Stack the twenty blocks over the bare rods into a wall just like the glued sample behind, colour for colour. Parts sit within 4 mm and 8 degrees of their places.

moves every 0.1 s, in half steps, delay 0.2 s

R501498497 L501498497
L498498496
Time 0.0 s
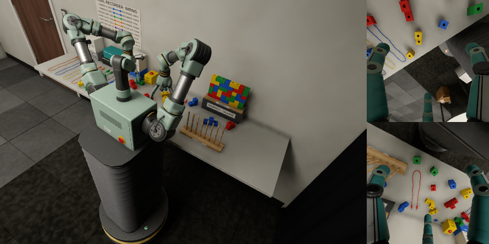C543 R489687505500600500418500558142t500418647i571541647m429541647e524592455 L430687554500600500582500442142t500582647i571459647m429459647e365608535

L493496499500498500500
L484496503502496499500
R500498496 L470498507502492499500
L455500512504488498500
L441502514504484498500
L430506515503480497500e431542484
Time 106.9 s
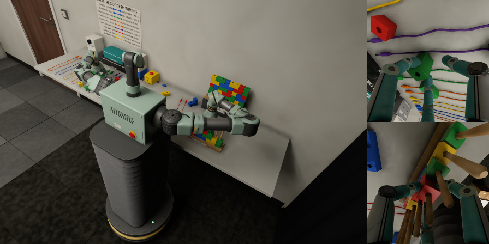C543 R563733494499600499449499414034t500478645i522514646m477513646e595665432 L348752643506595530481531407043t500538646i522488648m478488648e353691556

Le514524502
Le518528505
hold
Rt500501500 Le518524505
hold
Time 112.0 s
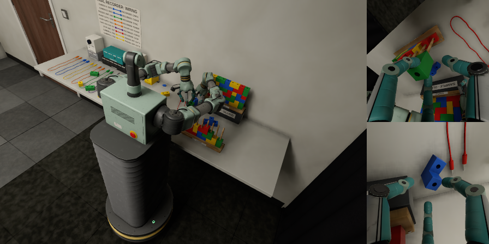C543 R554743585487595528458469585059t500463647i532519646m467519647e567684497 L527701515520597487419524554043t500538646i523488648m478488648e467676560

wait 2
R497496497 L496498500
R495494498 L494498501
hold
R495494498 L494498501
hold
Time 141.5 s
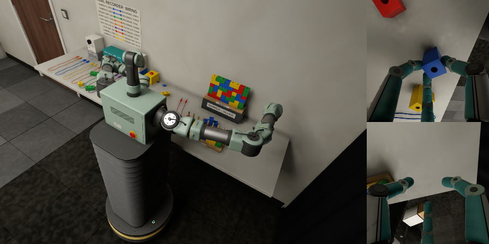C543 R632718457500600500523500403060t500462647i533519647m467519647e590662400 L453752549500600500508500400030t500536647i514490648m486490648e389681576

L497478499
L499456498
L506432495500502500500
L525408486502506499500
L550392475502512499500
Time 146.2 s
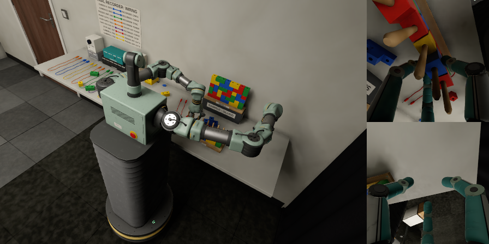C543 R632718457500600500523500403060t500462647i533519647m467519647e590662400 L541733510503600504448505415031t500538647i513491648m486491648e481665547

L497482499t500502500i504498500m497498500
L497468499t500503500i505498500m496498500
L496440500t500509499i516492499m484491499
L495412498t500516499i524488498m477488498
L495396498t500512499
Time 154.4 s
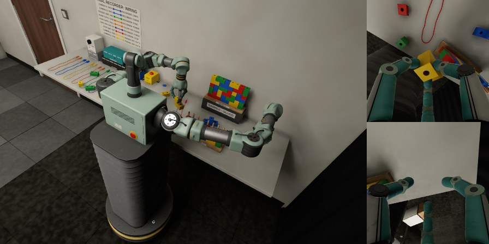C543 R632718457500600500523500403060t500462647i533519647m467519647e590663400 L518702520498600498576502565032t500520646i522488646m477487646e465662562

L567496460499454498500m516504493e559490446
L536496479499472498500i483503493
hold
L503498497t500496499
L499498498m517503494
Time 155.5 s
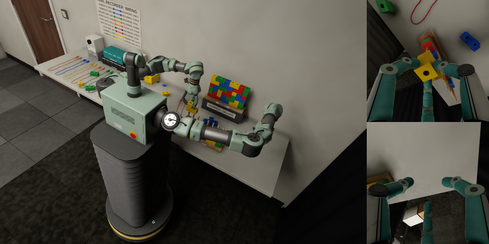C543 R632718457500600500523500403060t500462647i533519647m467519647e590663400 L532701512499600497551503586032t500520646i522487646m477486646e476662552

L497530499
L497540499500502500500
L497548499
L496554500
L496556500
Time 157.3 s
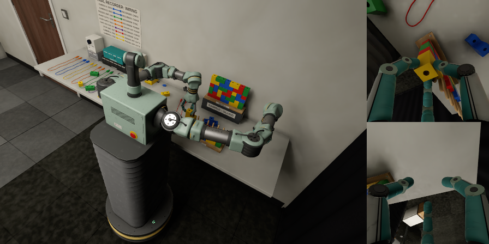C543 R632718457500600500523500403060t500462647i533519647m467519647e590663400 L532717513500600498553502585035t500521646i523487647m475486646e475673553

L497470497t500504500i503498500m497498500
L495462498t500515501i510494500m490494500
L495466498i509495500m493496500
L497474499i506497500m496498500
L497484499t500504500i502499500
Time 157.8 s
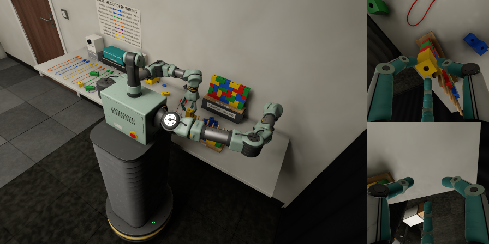C543 R632718457500600500523500403060t500462647i533519647m467519647e590663400 L532713512500600498553502585055t500534647i531482647m468481647e476669553

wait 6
L496496500
hold
hold
B500502502
L495498498 B500509508
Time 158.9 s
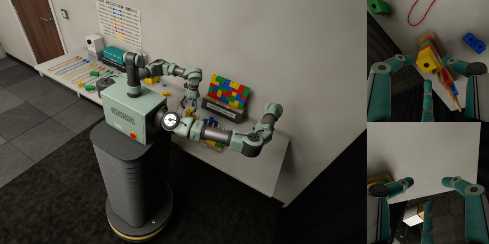C543 R632718457500600500523500403060t500462647i533519647m467519647e590663400 L532711513500600498553502585060t500538647i533481647m467481647e476668553

B500520517
B500531527
B499541536
B499549544
B498557551
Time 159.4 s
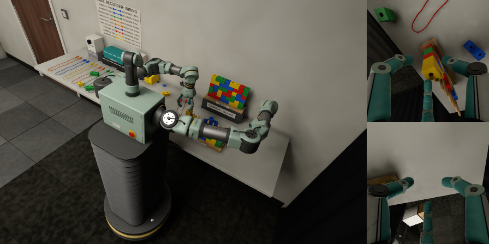C543 R624719471500600500528500404060t500462647i533519647m467519647e583662416 L521711521499600499548502588060t500538647i533481647m467481647e457668561

B498563556
B497567560
B497570563
B497571565
B497571564
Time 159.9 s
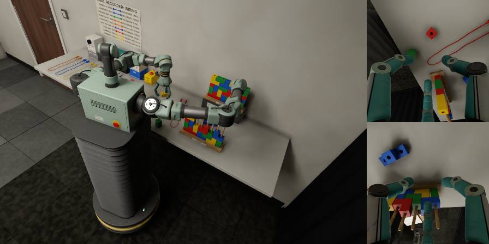C543 R588718519500600500546500411060t500462647i533519647m467519647e558663457 L477711547500600498530502595060t500538647i533481647m467481647e407668574

B497569562
B498565558
B498559553
B498552547
B499544540
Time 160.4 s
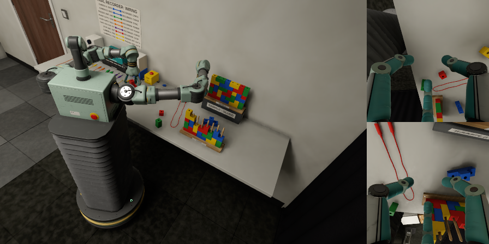C543 R538718562501600500565500424060t500462647i533519647m467519647e524663494 L423711566501600498508502600060t500538647i533481647m467481647e351668576

B500535532
B500525522
B500514513
hold
hold
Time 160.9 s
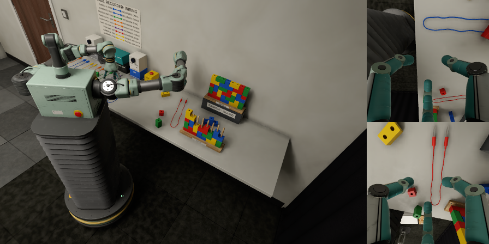C543 R507718580501600500573499432060t500462647i533519647m467519647e504663510 L393711570501600498497502600060t500538647i533481647m467481647e325668573

hold
hold
hold
hold
hold
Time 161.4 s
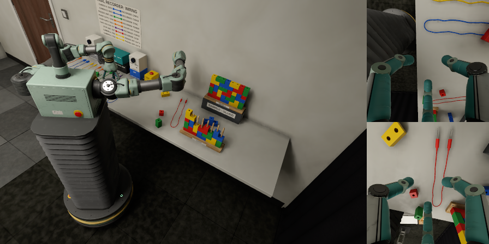C543 R508719581500600500574500432060t500462647i533519647m467519647e504663510 L394711571500600498496502600060t500538647i533481647m467481647e324668573

hold
hold
hold
hold
hold
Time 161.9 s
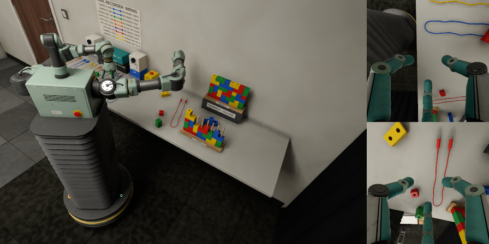C543 R507718581500600500574500432060t500462647i533519647m467519647e504663510 L393711571501600498496502600060t500538647i533481647m467481647e324668573

R482496499500502500500t500497500i503502500m497502500 L487494495500506500500
R464496503t500491500i508505500m492505500 L475492494500514500500
R429496509500506500500t500491500 L451486490500528500500
R394496514500510500500 L428480487500544500500
R356496518501514502500 L402476484502558499500
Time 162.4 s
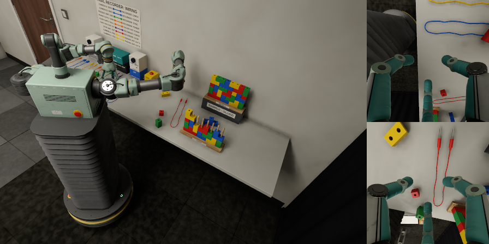C543 R505718581500600500573500432071t500456647i537522647m463522647e504662511 L392711570500600498500502600060t500538647i533481647m467481647e321667573

R329496522503516501500 L383474481500570500500
R313496525503518501500 L373480477500576500500
R307498525501518502500e460466589 L368484477500580500500e378480493
R307498525501520502500e449462603 L367490475500580500500
R307500525502520504500 L367494475501580502500
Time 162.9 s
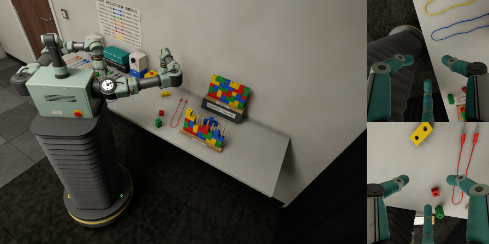C543 R477718586501600501566500425078t500453647i541524647m459524647e500658521 L372707568500600499539501592060t500538647i533481647m467481647e301662574

R307508525502520504500 L367496475501580502500
R305516526502518504500 L367498475501582502500
R305528526502518504500 L367498475500582500500
R305538526502518504500 L368498477500582500500
R305544526502520504500 L368498477500580500500
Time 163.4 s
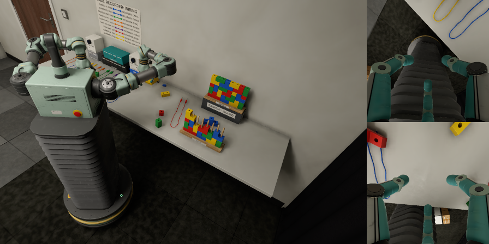C543 R441720592500600502557501418079t500453647i541524647m459524647e487653543 L347706564500600500581500559060t500538647i533481647m467481647e276658568

R305548526503520501500 L370498476500580500500
R305550526503520501500 L369498475498580501500
R305552526503518501500 L369498475500580500500
R305552526503518503500 L367498475500582500500
R305552526503518503500 L370498476500582500500
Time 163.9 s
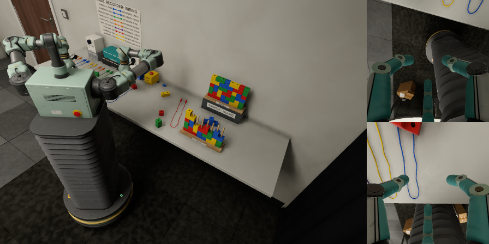C543 R404729599500600502546502411079t500453647i541524647m459524647e462658566 L323706560500600500600500510060t500538647i533481647m467481647e251655553

R305552526503518503500 L370498476501582502500
R307550525503518503500 L370496476501582502500
R308550527503518503500 L372496475500582500500
R311550526503518503500 L372498475500582500500
R324552524503518501500 L373498477500582500500
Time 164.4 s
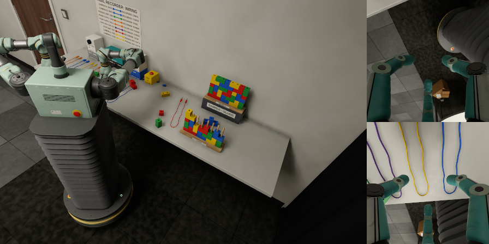C543 R367739605499600504535504406079t500453647i541524647m459524647e428667579 L297706557500600500591500458060t500538647i533481647m467481647e230654529

R342550520503516501500 L375498476501580502500
R378546517503512501500 L382498478501576502500
R415540513503508503500 L396498480499568503500
R455532508 L420498484499554503500
R482522504 L446496488499538503500
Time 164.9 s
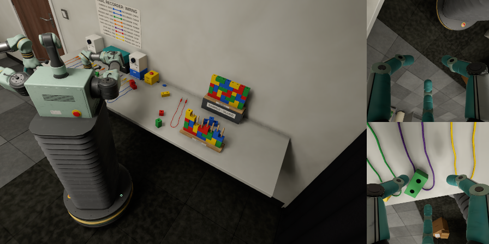C543 R334750610500600504524504403079t500453647i541524647m459524647e397676578 L271707553501600501554500416060t500538647i533481647m467481647e219658506

R496512500501502502500 L470496492
L487496495500512500500
hold
L501498497500502500500
hold
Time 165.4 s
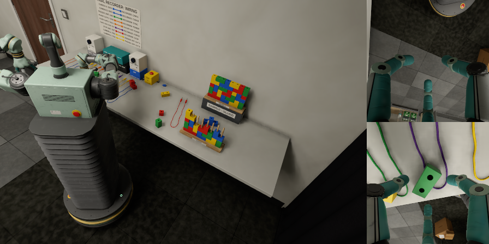C543 R331753610499600505523505403079t500453647i541524647m459524647e394679577 L263706551500600500539500408060t500538647i533481647m467481647e218660499

hold
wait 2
R505496497 L504496498
R508498498 L506496499
hold
L506496499
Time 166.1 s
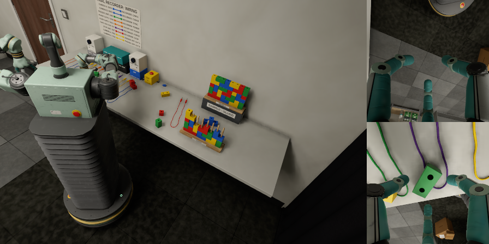C543 R331753610499600505523505403079t500453647i541524647m459524647e394679577 L263706551500600500539500408060t500538647i533481647m467481647e218660499

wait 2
R504496498
hold
R504498498t500504500i496498500m504498500
R503512497t500512500i490494500m510494500
R503528497t500512500i490494500m510494500
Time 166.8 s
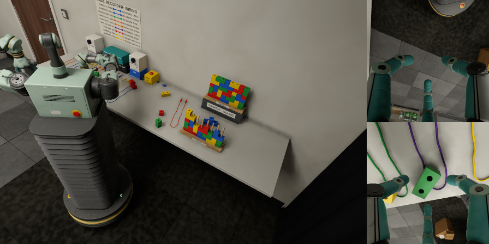C543 R332753611499600505523505403077t500453647i540523647m460524647e395679577 L264706552500600500539500408060t500538647i533481647m467481647e218660500

R503538497t500512500i489494500m511494500
R503538497t500513500i489494500m511494500
R503526497t500506500i495497500m505497500
Rt500504498i495497498m505496498
Rt500508496i492493496m508493496
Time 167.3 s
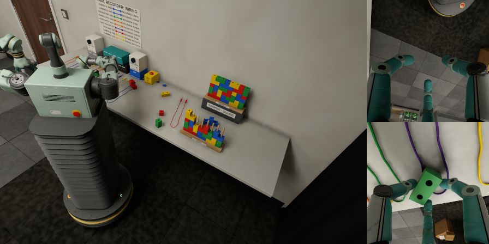C543 R332759611499600505523505403045t500470648i525516647m474516647e394683576 L264706552500600500539500408060t500538647i533481647m467481647e218660500

Rt500512496i489491495m511491495
Rt500512496i492492496m508492496
Rt500513496i494492497m507492497
Rt500512496i493493497m507493497
hold
hold
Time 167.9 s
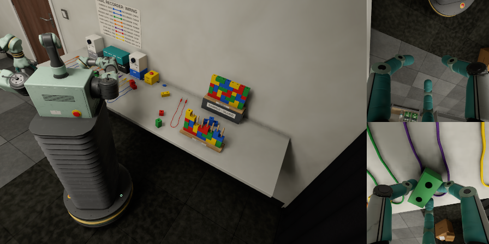C543 R332760610499600505523505403036t500470646i519514644m481514644e394683576 L264706552500600500539500408060t500538647i533481647m467481647e218660500

R504484498
R505468497
R514438498500506500500
R531412495500514500500
R561406494500528500500
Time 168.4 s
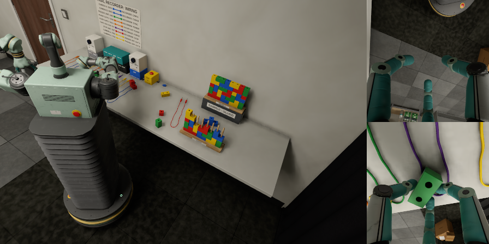C543 R332758611499600505523505403033t500469646i516514644m484515644e395681577 L264706552500600500539500408060t500538647i533481647m467481647e218660500

R595416491500544500500
R627442490500560500500
R649466488500572500500
R662484489500578500500
R668492486500582500500
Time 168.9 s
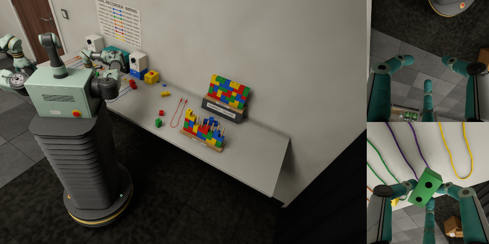C543 R346744610500600506499506400033t500469646i516514644m484515644e414671580 L264706552500600500539500408060t500538647i533481647m467481647e218660500

R670494486500582500500
R668496486500582500500
R657498487498576501500
R642498487500568500500
R612498490499554498500
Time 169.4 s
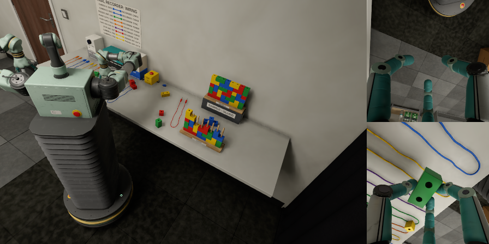C543 R378742607503600505448506415033t500469646i516514644m484515644e443671576 L264706552500600500539500408060t500538647i533481647m467481647e218660500

R580496492499538498500
R546496494499522498500
hold
R508498498500504500500
R504498498
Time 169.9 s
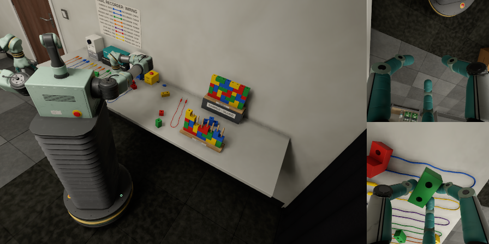C543 R396742606504600504425506434033t500469646i516514644m484515644e455672571 L264706552500600500539500408060t500538647i533481647m467481647e218660500

hold
hold
B501501497
B502503488
B505505474
B507508460
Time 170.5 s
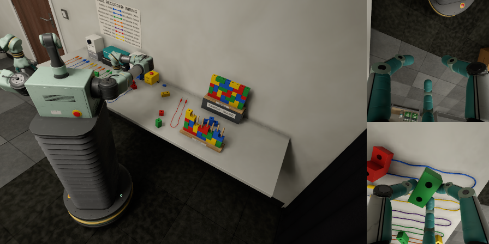C543 R398742606504600504424506436033t500469646i516514644m484515644e456672570 L265706553500600500538500407060t500538647i533481647m467481647e218660502

B510511447
B512513437
B514515429
B514516424
B515516421
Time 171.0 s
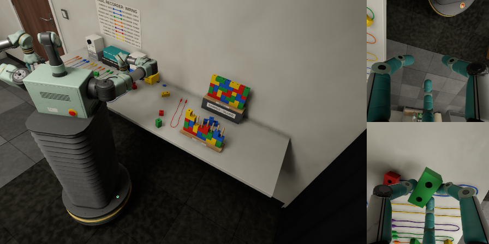C543 R414743603505600503414506449033t500469646i516514644m484515644e467672555 L274706573500600500522500402060t500538647i533481647m467481647e220660535

B515516422
B514515425
B513514430
B512512438
B509511449
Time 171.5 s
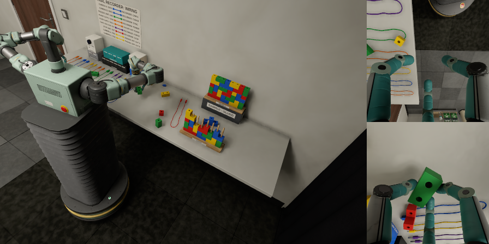C543 R438743591506600501403506475033t500469646i516514644m484515644e477672531 L296706601500600500494500400060t500538647i533481647m467481647e233660578

B507508461
B504505475
B502502489
hold
hold
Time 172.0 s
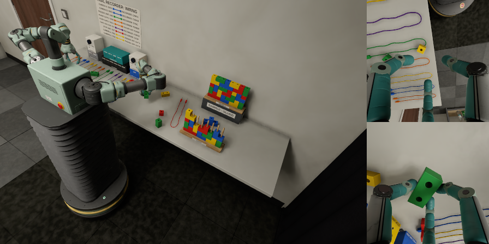C543 R450743583506600501401506489033t500469646i516514644m484515644e479672520 L310706613500600500480500402060t500538647i533481647m467481647e243660596

hold
hold
R511490490500506500500 L500498500501498502500t500504500i503498500m497498500
R527478477500516500500 L499496503501494502500t500505500i505497500m496497500
R556454454500534500500 L499496507502488504500
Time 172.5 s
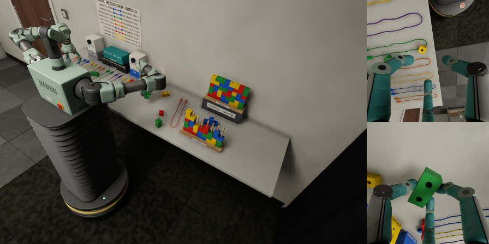C543 R450742582506600501401506489033t500469646i516514644m484515644e479672520 L310706613500600500480500402060t500538647i533481647m467481647e243660596

R582434434500550500500 L499498512501482506500
R611412411500568500500 L497506517502476510500t500501500
R631398398500580500500 L497518521501472513500
R642388388500588500500 L496540524501470513500
R647386384500592500500 L495564527500468513500
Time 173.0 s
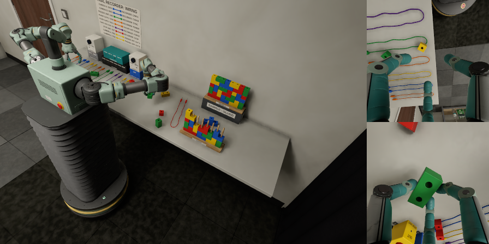C543 R463732572506600499402506517033t500469646i516514644m484515644e486666504 L310707615497600500489500401069t500542647i537479647m463479646e245660598

R648390381500594500500 L493586528500468513500
R648402381500594500500 L493602528500468513500
R648424381500594500500 L493612528500468513500
R646446382500592500500 L493616528500468513500
R648468381500592500500 L494618529500468513500
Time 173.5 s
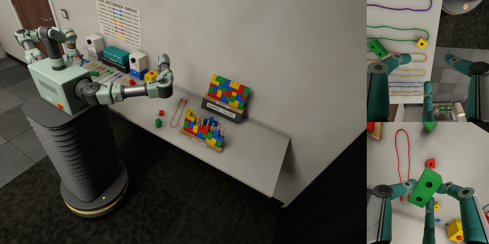C543 R494711548504600496433505574033t500469646i516514644m484515644e490658480 L308723621487599498513499401070t500543647i537478647m463479646e249663602

R648484381497592499500 L493616528499470512500
R648492381497594499500 L494610525499472512500
R648496381499594498500 L493598523498474510500
R648498381499594498500i497493498m503492498 L495576518499480507500
R644498383499592498500 L494552511498484505500
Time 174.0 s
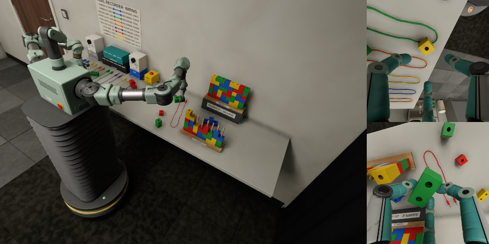C543 R519707528501600495482505598033t500469646i516514644m484515644e490658467 L307743626480598493530500405070t500543647i537478647m463479646e255671607

R632498390499584498500 L495530504
R618498402499574498500
R592496422499558498500
R564496444499542498500
R538496467499526498500 L498498501
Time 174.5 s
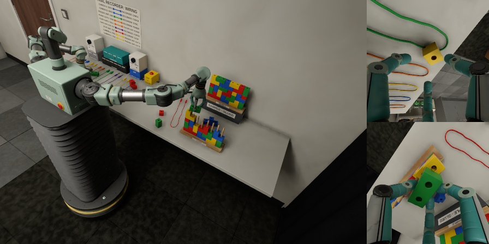C543 R545708508497600495538506592033t500469646i516514644m484514644e490658471 L307752628477597490539500408070t500543647i537478647m463479646e258674608

hold
R506496493
R498496496499502498500
hold
R497496499499500498500
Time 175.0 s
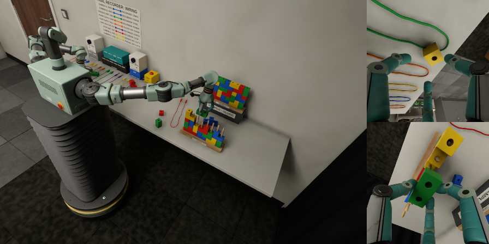C543 R552708502497600495551506586033t500469646i516514644m484514644e490658476 L307752628477597491539500408070t500543647i537478647m463479646e258673608

hold
hold
hold
L496500502
hold
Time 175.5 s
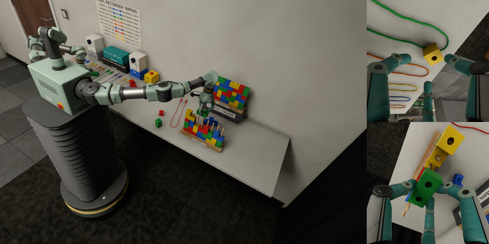C543 R553707502498600495552506585033t500469646i516514644m484514644e490658476 L307752628477597491539500408070t500543647i537478647m463479646e258673608

hold
hold
L497498499t500508500i495503500m504503500
Li497502501m503502501
Li497502501
Li496502501m503502501
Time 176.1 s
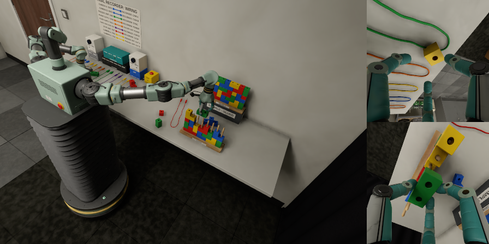C543 R553707502498600495552506585033t500469646i516514644m484514644e490658476 L307752629477597491539500408070t500548647i535480647m466480647e258674608

Li495502501m504502501
Li495503500m504502500
Li495503500m505503500
Li494503499m505503500
Li495503499m505503500
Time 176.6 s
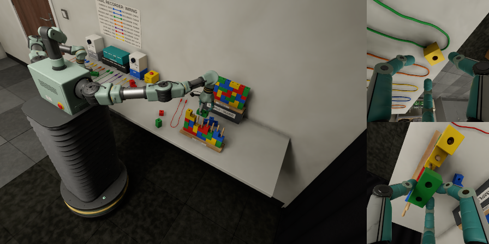C543 R553707502498600495552506585033t500469646i516514644m484514644e490658476 L307752629477597491539500408063t500550647i529483648m470483648e257674608

Li495503499m505503499
Li495503499m505503499
Li495503499m505503499
Lm504502500
Li498501500
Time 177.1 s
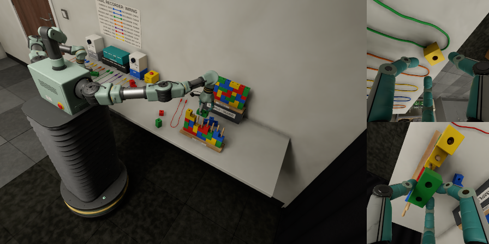C543 R553707502498600495552506585033t500469646i516514644m484514644e490658476 L307752629477597491539500408052t500550647i522487647m478487647e257674608

R495498498 L497502497
R493504499 L498516496
R493510499498500501500 L497534495502502499500
R493520499 L497544495
R495526498 L497544495
